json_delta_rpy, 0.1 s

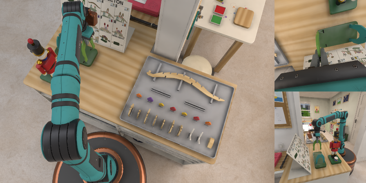R 610 295 186, 0 -1 -100, -1 100 -1, 6. Base. Camera 135 -189 1146, 32 13 -94, 39 -92 1

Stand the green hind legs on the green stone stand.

{"arm": {"position": {"x": 0.4, "y": 2.7, "z": -7.0}, "grip": 0.00}}
